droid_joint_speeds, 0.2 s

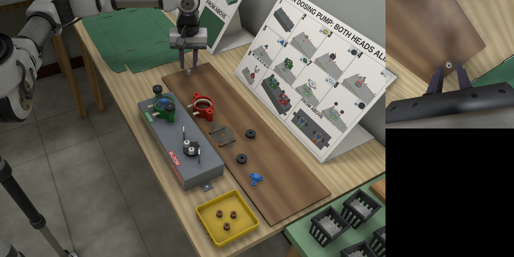R joints -66 90 88 95 89 92 89, 751 167 44, 0 0 -100, -88 48 0, 28. Torso joints 630. Base. Camera 350 -630 706, 32 60 -73, 89 -46 0

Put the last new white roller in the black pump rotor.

[0.01, -0.06, 0.07, 0.01, 0.07, -0.07, -0.02, 0.74, 0.000, 0.000, 0.000, 0.00]
